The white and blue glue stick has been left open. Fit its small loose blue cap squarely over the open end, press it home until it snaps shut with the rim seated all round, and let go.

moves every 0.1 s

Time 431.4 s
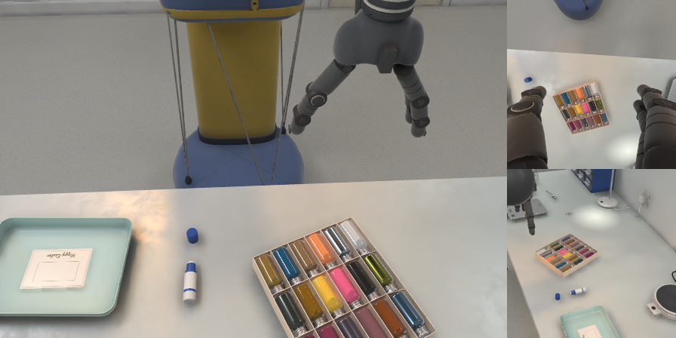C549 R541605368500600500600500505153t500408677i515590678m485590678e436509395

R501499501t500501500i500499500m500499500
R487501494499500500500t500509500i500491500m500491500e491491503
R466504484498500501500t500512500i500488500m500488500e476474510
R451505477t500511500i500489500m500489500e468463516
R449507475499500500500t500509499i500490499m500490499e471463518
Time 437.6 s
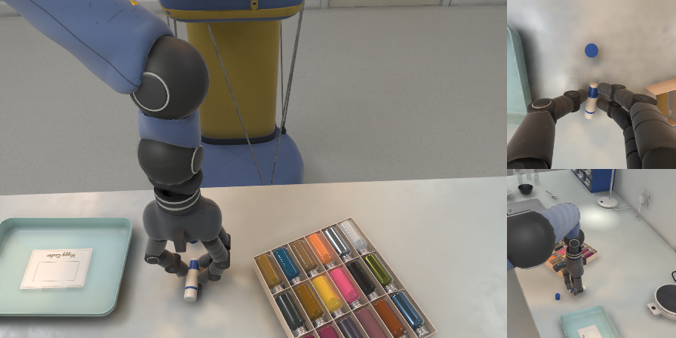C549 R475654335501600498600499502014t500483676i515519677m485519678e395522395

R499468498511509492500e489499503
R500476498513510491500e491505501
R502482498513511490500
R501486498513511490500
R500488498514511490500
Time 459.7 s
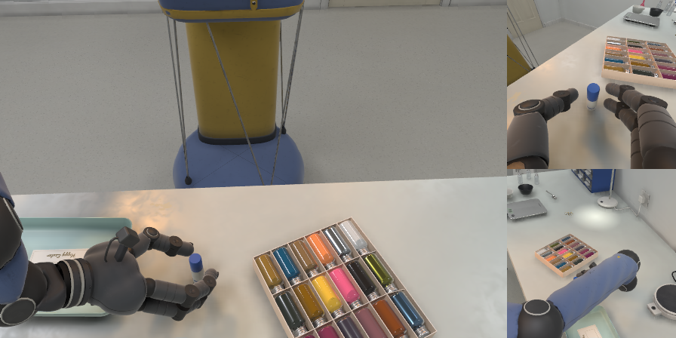C549 R477650332572554543551500414046t500465677i515534678m485534678e372568398

R499502502509509485500
R500502502508510485500
R500501503507510484500
R499501502507510485500
R500501502505508487500
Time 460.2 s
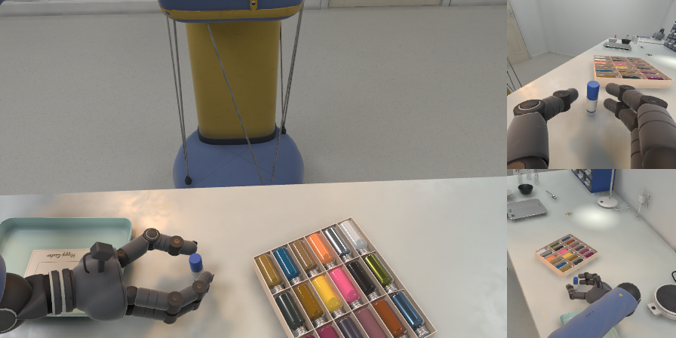C549 R476651332589528535537500407046t500465677i515534678m485534678e360592408

R501501502503506490500
R501500501502504493500
hold
R501498501
hold
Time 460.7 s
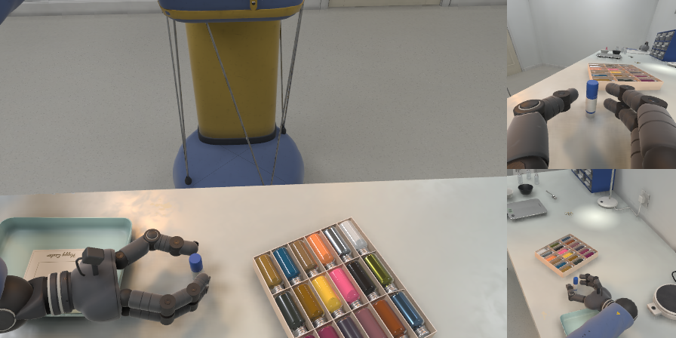C549 R476651332594517531531500405046t500465677i515534678m485534678e357602412

R501499502
hold
hold
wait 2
R501499501500501500500t500505500i500495500m500495500
R501499500
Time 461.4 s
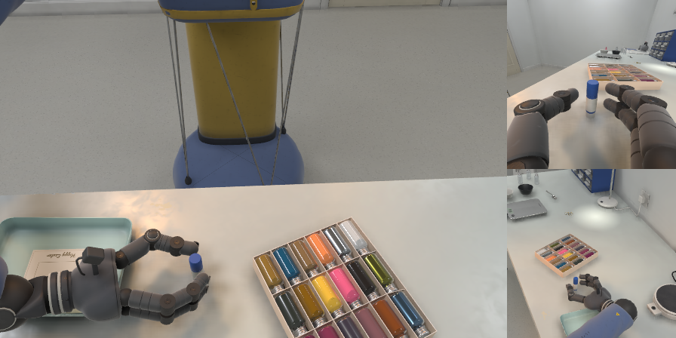C549 R476651332594517530530500405042t500467677i515532678m485532678e357602413

Rt500505500
Rt500505500i500495500m500495500
Rt500505500i500496500m500495500
R501498501t500505500i500496500m500495500
Rt500505500i500496500m500495500
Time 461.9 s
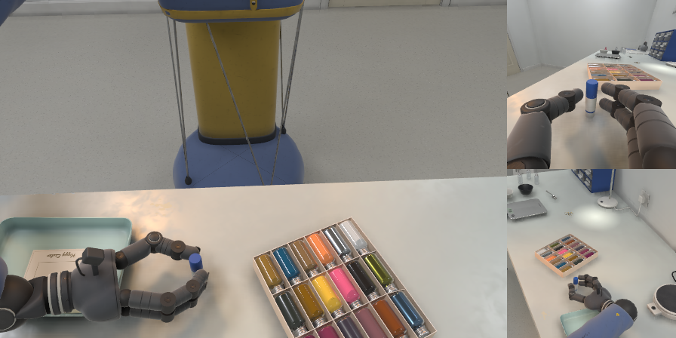C549 R476651331594517530530500405028t500475676i515525678m485525678e357602413

Rt500505500i500496500m500495500
Rt500505500i500496500m500495500
Rt500505500i500496500m500495500
Rt500505500i500496500m500495500
Rt500500501i500496500m500499500
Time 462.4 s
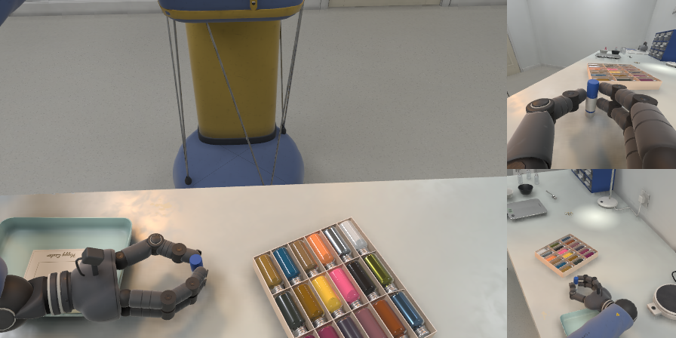C549 R476651331594517530530500405017t500481677i515521678m485519678e357602413

Rt500501500i500499500m500499500
Rt500505498i500498499m500496499
Rt500509496i500496498m500494498
Rt500510496i500494498m500493497
Ri500493498m500492497
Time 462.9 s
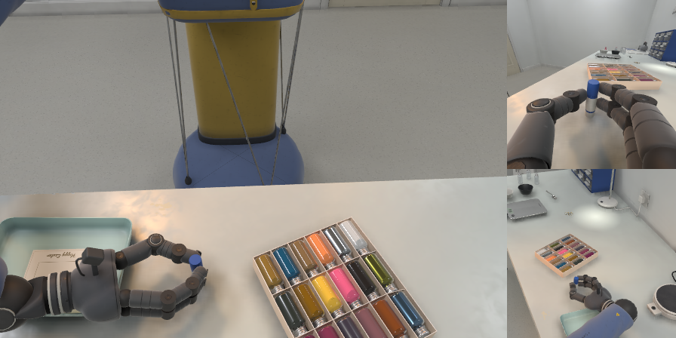C549 R476651331594517530530500405016t500482676i515520678m485519678e357602413

hold
hold
R501490501496496503500
R502482501491493506500
R503479499488491508500
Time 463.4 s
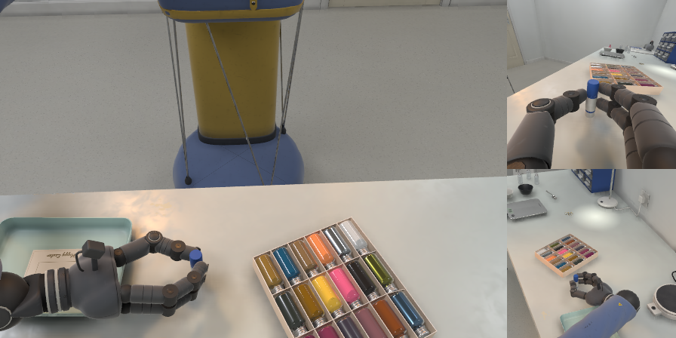C549 R476648331592522533535496406015t500482676i515520678m485519678e358596410

R501485500487490509500
R501488500486489510500
R502490501486489510500
R502491502486489510500
R501492502486489510500
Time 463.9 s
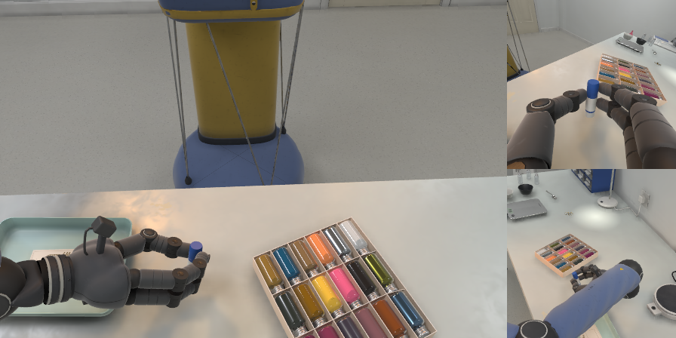C549 R476643331578547541555480419015t500482676i515520678m485519678e365572401

R501493503487489510500e523453488
R501494503487489510500e522456489
R501494503486489510500
R501495503486489510500
R501495503486489510500
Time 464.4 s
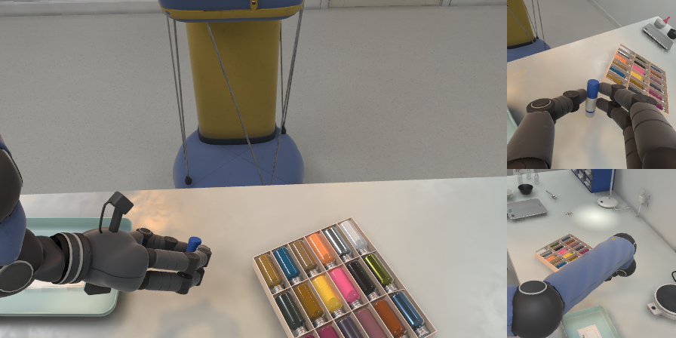C549 R476641332560569540573474437015t500482676i515520678m485519678e373551398

R502497504486489510500
R501497503486489510500
R502497503487489510500
R502498503487489510500
R502499504486490510500
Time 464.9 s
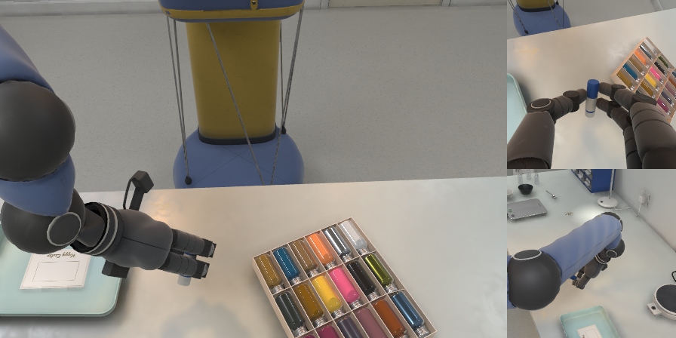C549 R475642333540586532588475459015t500482676i515520678m485519678e380536397

R502499504486490509500
R501500504486489509500e512478501
R501502504486489509500e515479500
R501503503486490510500
R502504503486490509500
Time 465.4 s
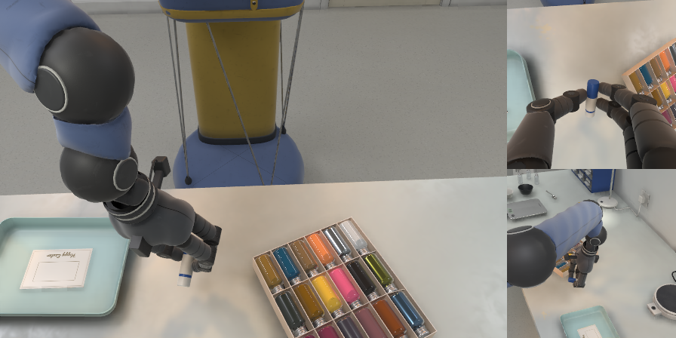C549 R475644334520597515597483482015t500482676i515520678m485519678e385525398

R502505503486490509500
R502507503486490509500
R502508503487489509500
R503510504487489509500
R502511503487490509500e516492498
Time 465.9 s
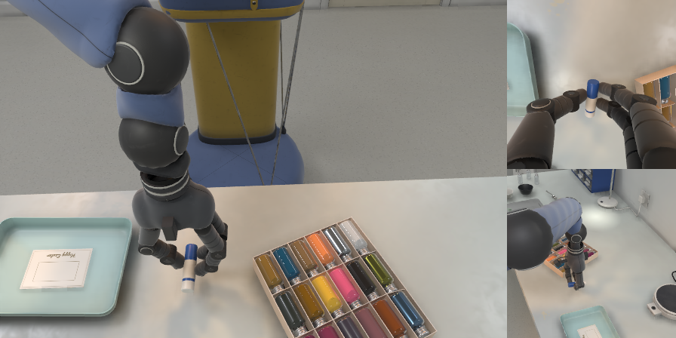C549 R475648334505600496600495501015t500482676i515520678m485519678e390518398

R501516503490493507500e513498497
R500518503e508506496
R499513502498499501500e503510496
R500504501
hold
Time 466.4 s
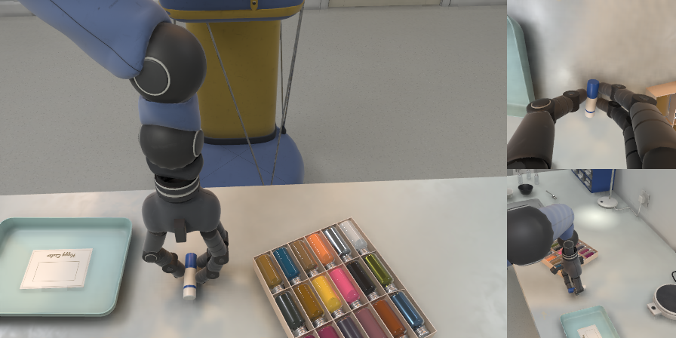C549 R475655334499599487600502508015t500482676i515520678m485519678e394518397

hold
hold
R501498501
R501500501
R500504501
R500506501
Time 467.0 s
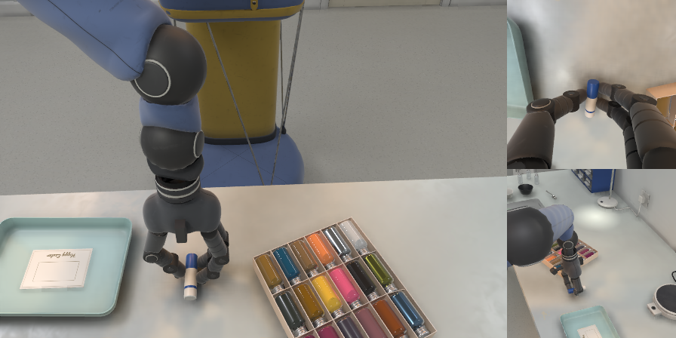C549 R475656335499599487600502508015t500482676i515520678m485519678e394519397

R501504500
R501501500t500504499i500497499m500496499
R501500501t500501500i500499500m500499500
Rt500498500i500502500m500502500
Rt500497500i500503500m500503500
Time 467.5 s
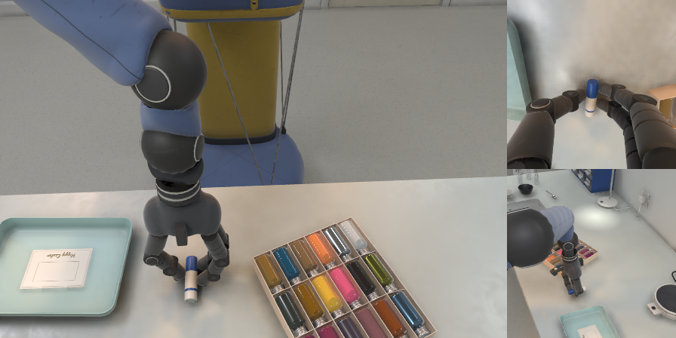C549 R475657334499599487600502508018t500480677i515520678m485520678e394520396

Rt500496499i500505500m500504499
Rm500504500
Ri500505501
Rt500499500i500505501
hold
Ri500504501
Ri500504501
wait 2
